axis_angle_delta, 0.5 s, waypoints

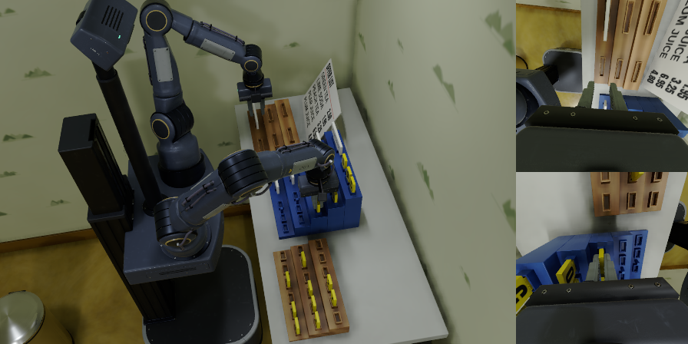R 474 -122 128, 0 1 -100, -100 -1 0, 7. L 344 269 183, 0 0 -100, 100 0 0, 28. Base. Camera 267 -1039 1370, 3 66 -75, 99 -13 -8

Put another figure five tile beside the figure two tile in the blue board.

right position: 0.0 0.0 -0.1; rotation: -0.52 0.27 -0.81 0.4; gripper: 2.8
left position: 0.0 0.0 0.0
base: 0.0 0.0 0.0
